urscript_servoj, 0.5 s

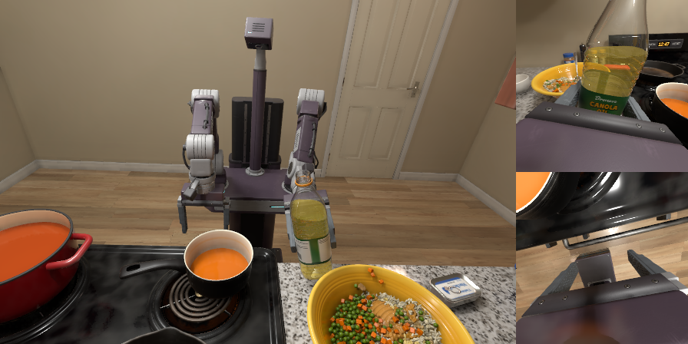R joints -5 16 92 0 72 5, 420 -155 14, 0 0 -100, 0 -100 0, 110. L joints -13 10 126 19 -36 -28, 592 115 125, 98 -3 -19, -8 -97 -25, 77. Torso joints 505. Camera 1041 -38 545, -88 4 -47, 2 100 5
servoj([-0.0889, 0.2791, 1.6043, -0.0004, 1.2588, 0.0894]) # right
rq_move(0) # right
servoj([-0.2311, 0.1723, 2.1949, 0.3367, -0.6331, -0.4936]) # left
rq_move(77) # left
set_torso([0.505])

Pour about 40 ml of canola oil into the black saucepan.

servoj([-0.0886, 0.2773, 1.6077, -0.0001, 1.2566, 0.0890]) # right
servoj([-0.2833, 0.1625, 2.1609, 0.4941, -0.5814, -0.8483]) # left
rq_move(91) # left
